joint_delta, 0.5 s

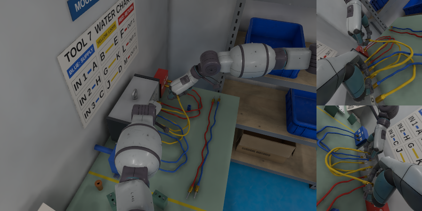R joints 59 55 -65 95 65 -42 -31, 742 -284 145, 36 -20 -91, 48 88 0, 1, tips 27 41 134, 29 69 135, 9 55 78. L joints 71 22 -83 77 67 -37 -20, 768 -105 102, 27 -1 -96, -31 94 -10, 0, tips 24 -43 133, 27 -70 135, 9 -55 82. Torso joints 570. Base. Camera 308 429 961, 42 -54 -73, -80 -60 0

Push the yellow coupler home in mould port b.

R501500501501500500501499t500514494i501486491m500500500 L500501500504496499504513t500508500i499486501m500501510 B500500500
